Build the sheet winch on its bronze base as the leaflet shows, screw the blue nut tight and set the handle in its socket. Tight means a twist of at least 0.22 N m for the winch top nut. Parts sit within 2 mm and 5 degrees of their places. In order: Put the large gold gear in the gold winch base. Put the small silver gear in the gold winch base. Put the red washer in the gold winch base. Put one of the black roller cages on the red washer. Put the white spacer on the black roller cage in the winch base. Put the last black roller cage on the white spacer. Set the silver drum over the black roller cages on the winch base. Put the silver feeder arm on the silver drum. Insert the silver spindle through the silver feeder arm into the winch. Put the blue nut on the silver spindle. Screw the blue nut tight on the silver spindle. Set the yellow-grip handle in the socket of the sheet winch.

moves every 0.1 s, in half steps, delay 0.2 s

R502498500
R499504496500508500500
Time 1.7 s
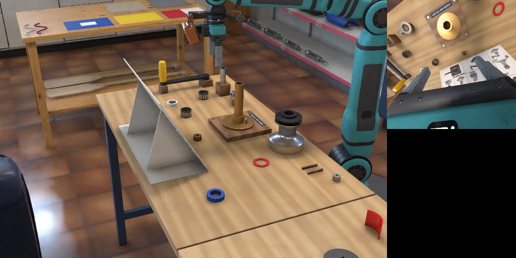C528 R517639643500600500514500401110

R494514491500518500500
R486540482500538498500
R476570472499560496500
R471598465499578494500
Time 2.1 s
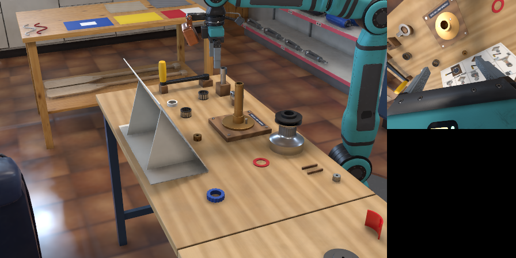C528 R516642641500600500503500400110

R466616460499588494460
R466624460497592495460
R465628458495594495460
R466626460495590495474
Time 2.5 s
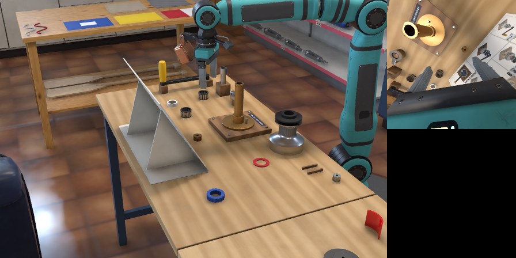C528 R510659635504600498458500409087

R468618461495586497500
R473604467495576497500
R478586474496564499500
R484566483496544501500
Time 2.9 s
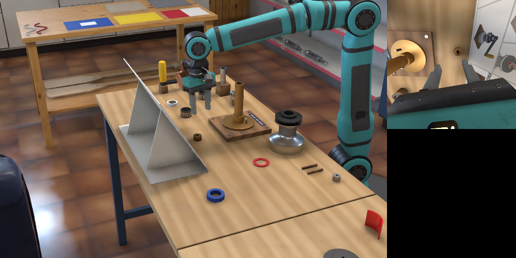C528 R503683628505600493415500447050

R491544487498528500500
R497524495500514500500
hold
hold
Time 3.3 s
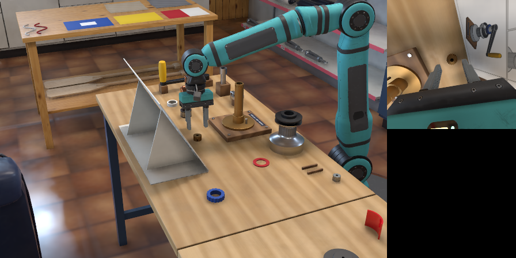C528 R501695624503599490404500473050

R502498500
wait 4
R504496501
hold
hold
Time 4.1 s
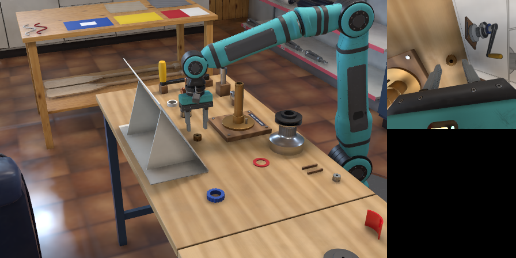C528 R500696624503599490404500474050

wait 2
R500510500
R500524502
R500536502
R500538502
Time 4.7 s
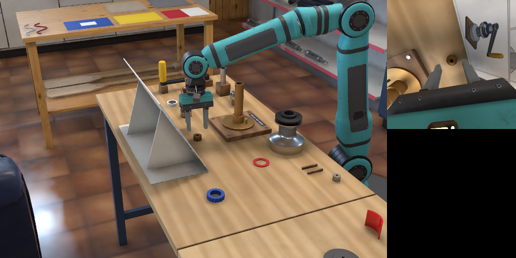C528 R501696624503599490404500474050

R500530500
R502520500
hold
hold
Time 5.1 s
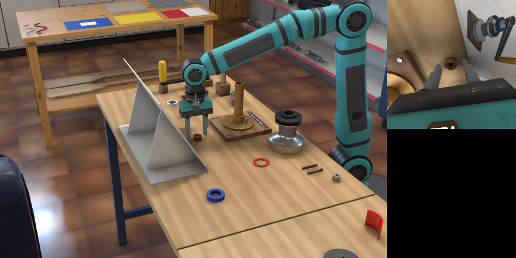C528 R500703625503599490404500474050

hold
R502498500500500500460
R502498500500500500460
R502498500498500500463
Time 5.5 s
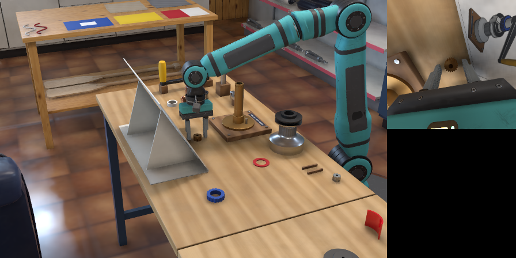C528 R500704624503599490404500474050

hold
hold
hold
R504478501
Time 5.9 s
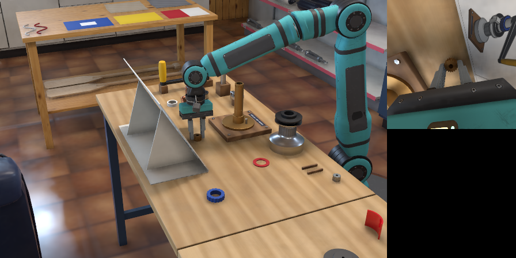C528 R500704624503599489404500474029

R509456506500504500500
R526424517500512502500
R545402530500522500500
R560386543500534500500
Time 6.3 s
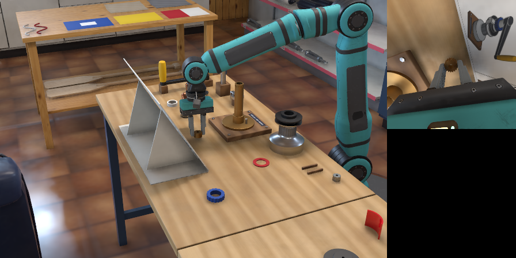C528 R502698626502599489403500476030

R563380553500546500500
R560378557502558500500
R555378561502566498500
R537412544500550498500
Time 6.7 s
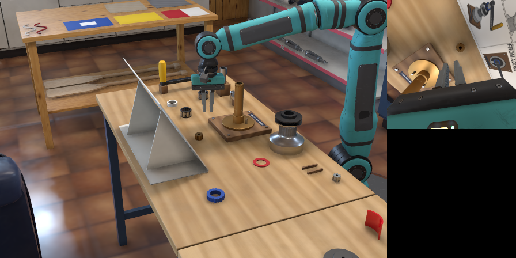C528 R512679633499599489400499499002

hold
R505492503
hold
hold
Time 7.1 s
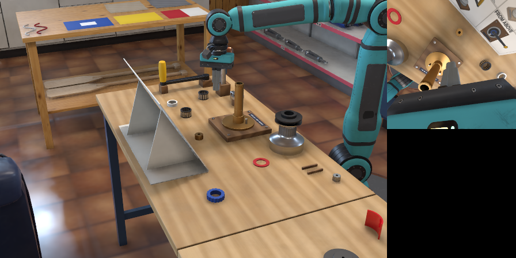C528 R517665640497599489403500526000

R492506491500502500500
R482518481500504500500
R465548468500508500500
R457576458500508500540
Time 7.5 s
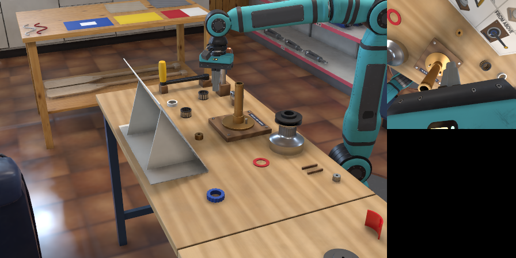C528 R516667639497599489404500527000

R450596453500510500540
R452600454500510502540
R462590463500508502520
R472576471500506502500
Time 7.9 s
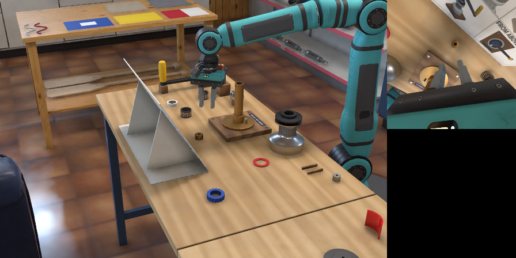C528 R508681632497599490405500532041

R482554481500504500500
R490536490
R497516496
hold
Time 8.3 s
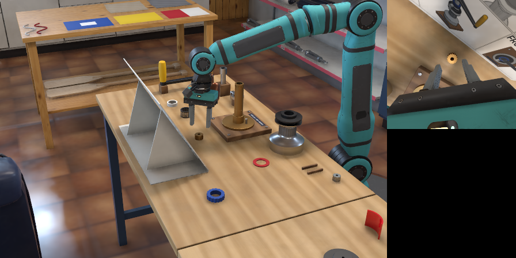C528 R502695626497599490406500535050

hold
hold
R500510502
R500524502
R500536502
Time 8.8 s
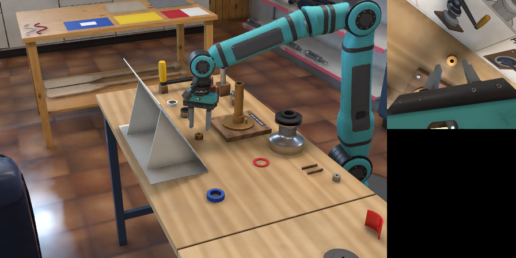C528 R502696626496599490406500535050

R500536502
R502528502
R502518502
R502508500
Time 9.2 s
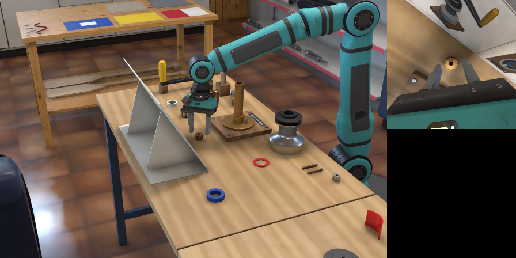C528 R502702626497599490406500535050

hold
hold
R502496500500500500460
R502496502500500500460
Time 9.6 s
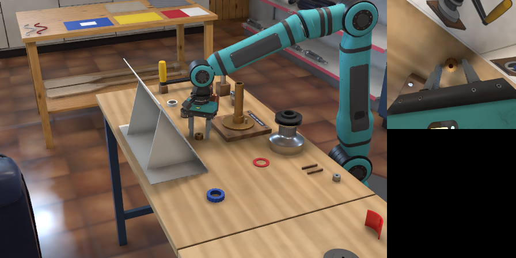C528 R502704626496599490406500535050

R502498502500500500460
hold
R502498500
hold
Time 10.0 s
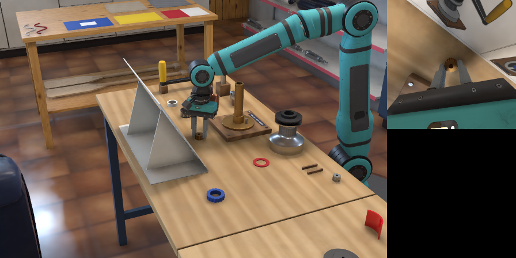C528 R502704627496599490406500535028

hold
R502478500
R502454500
R502414502
R507386507500502502500
R521368522500506500500
R540364537498510500500
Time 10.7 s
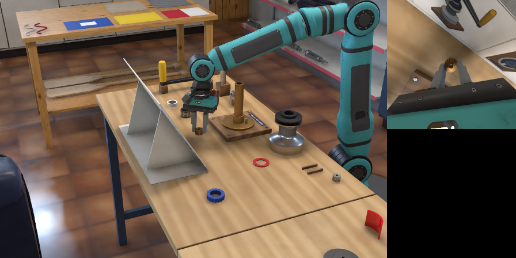C528 R502697627497599490406500535028

R555370552498516500500
R567378558500518500500
R578388564502520500500
R588398566502522498500
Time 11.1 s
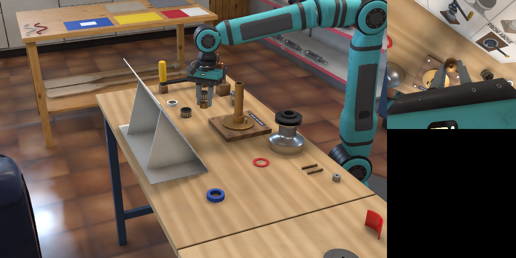C528 R510670634495599490409500542028

R601412568500524500500
R607434567500526500500
R605476557500522500500
R590520545502518498500
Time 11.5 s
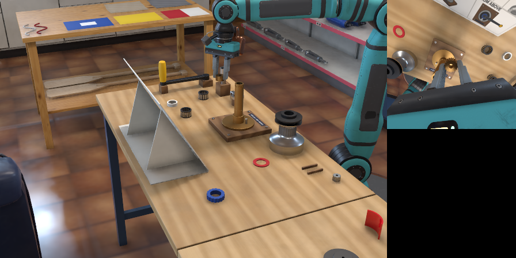C528 R526652646494599491416500555028

R560570527502512498500
R531606514
R511628504
R504632501
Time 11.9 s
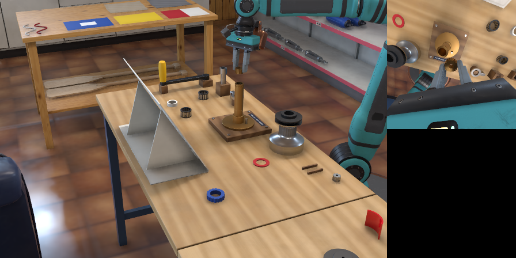C528 R541657654493599492423500564028

R502616500
R502594500
R502566500
R504544499
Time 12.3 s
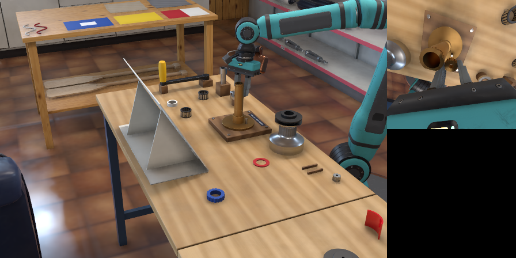C528 R541681654493599492423500564028

R502520500
hold
hold
hold
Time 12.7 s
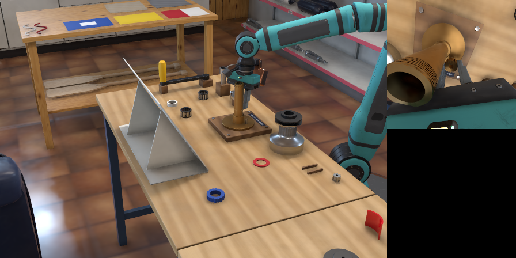C528 R542689654493599492423500564028

R500506500
R500514500
R500518500
R500516500
R502518500
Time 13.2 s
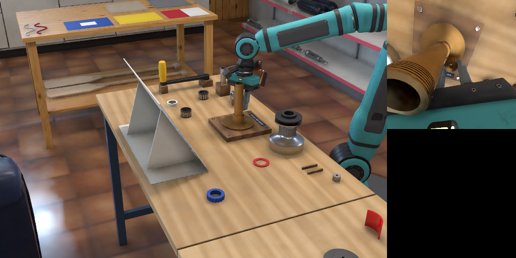C528 R541691654493599492423500564028

R502520500
R502522500
R502520500
R502514500
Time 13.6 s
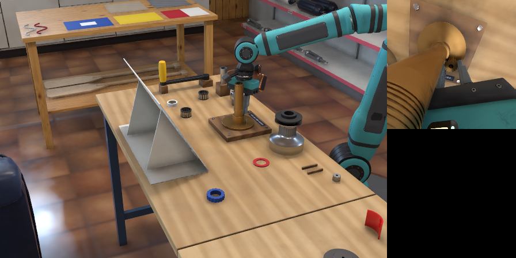C528 R541694654493599492423500564028

hold
hold
R502500500500500500515
R502500500500500500510
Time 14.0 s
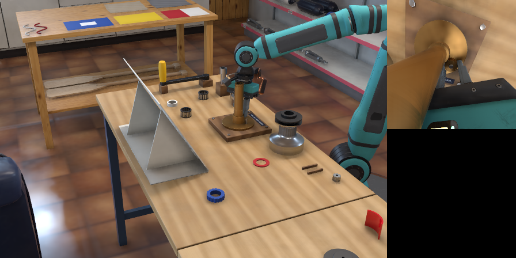C528 R541697654493599492423500564028

hold
hold
hold
hold
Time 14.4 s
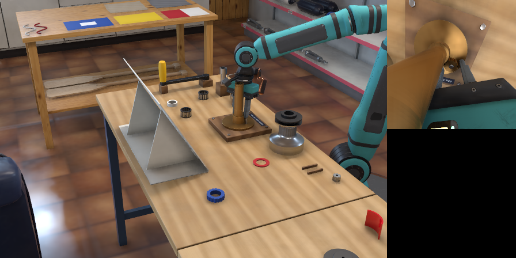C528 R541698654493599492423500564038

R502478502
R502452502
R502414502
R500386500
R502364498
R505356495
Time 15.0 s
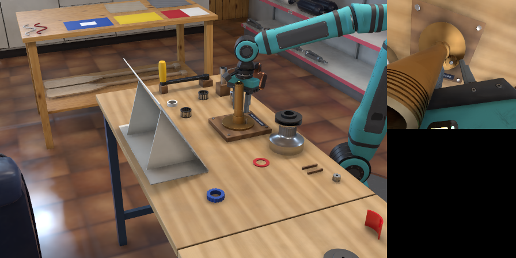C528 R541687654493599492423500564038

R514360479
R528374458
R548408425500494500500
R568446399500484500500
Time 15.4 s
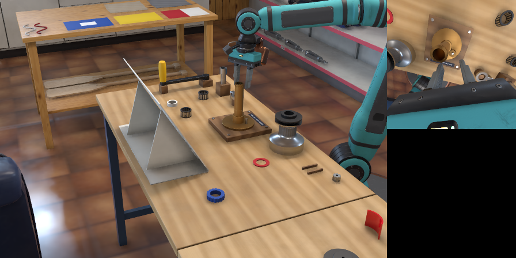C528 R542665653493599492423500564038

R579486383498466500500
R584512377498448500500
R584532377498432500500
R584542379498424498506
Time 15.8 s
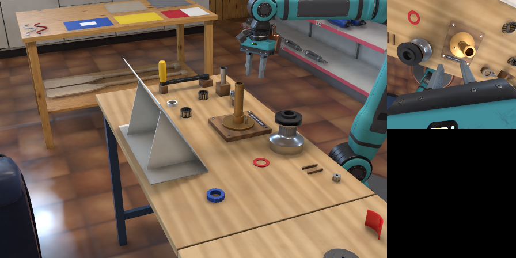C528 R555653634494599492415499553038

R585550381498418498500
R583554382498414498500
R583558384498410498500
R581562384498408498500
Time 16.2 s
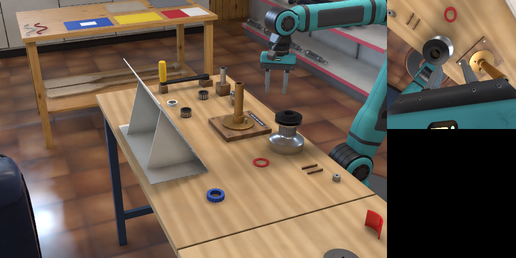C528 R570661612499600490400499507044

R579564385496406499500
R577566385496406499500
R577568385498406498500
R576570387498406498500
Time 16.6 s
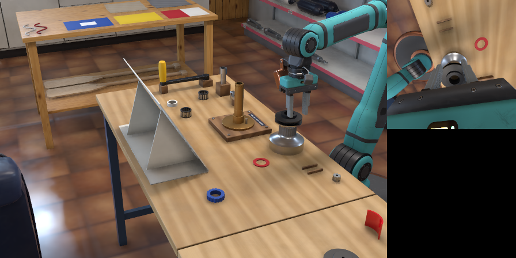C528 R585672590505599491413500450044

R572570390497408496500
R565568397497412496500
R556562412498424498500
R543554430498438498500
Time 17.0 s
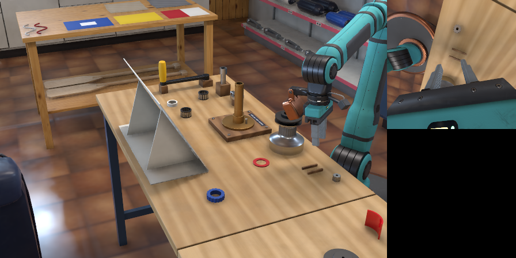C528 R598685570510599495456500410044

R532542453498458498500
R519530470498474498500
R509516486
R503506495500496500500
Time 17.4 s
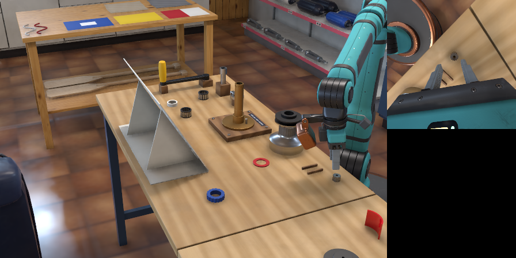C528 R605694558512599499489500401044

hold
hold
R500510502
R498522502
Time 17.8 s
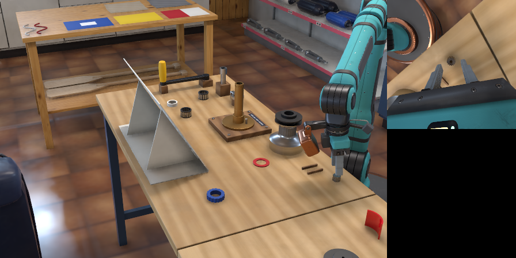C528 R606696556512599500495500400044

R499534504
R501536504
R502530502
R500520500
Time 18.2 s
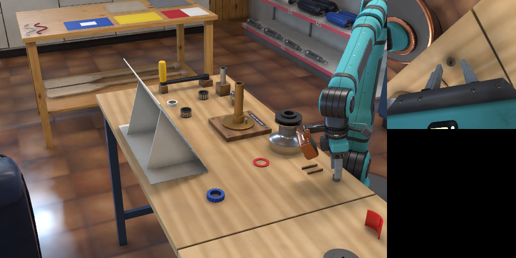C528 R605700556512599500495500400044

R500508502
hold
R502498502
R502498502500500500460
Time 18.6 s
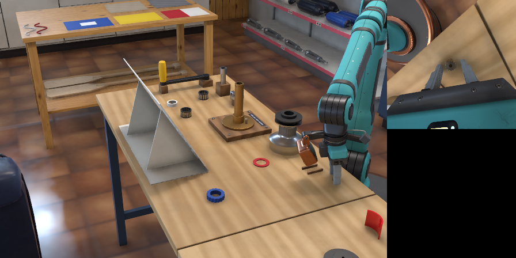C528 R605704557512599500495500400044

R502498502500500500460
R502498502500500500466
hold
hold
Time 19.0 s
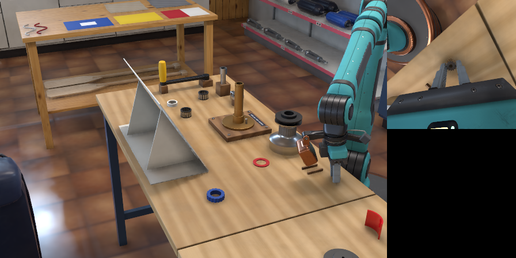C528 R605704557512599500495500400023

hold
R497480505498496500500
R490458510498490500500
R472428526500472500500
R452410544500452500500
R433402562500432500500
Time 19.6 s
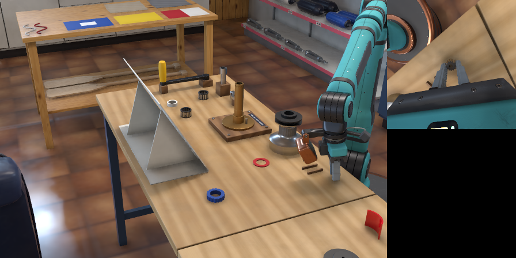C528 R605701557512599499497500400023

R419404575500418500500
R411412585502410502500
R406422592502404502500
R407434598502404502500
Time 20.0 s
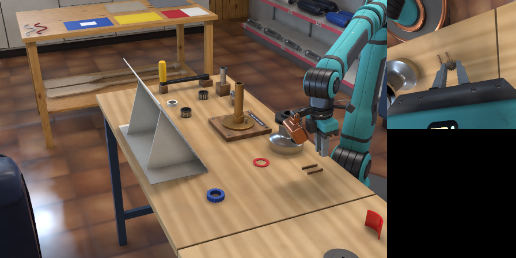C528 R593685567512599503536499407023

R410444603502404502500
R412458611502406502500
R413468619502406502500
R417484625502410502500
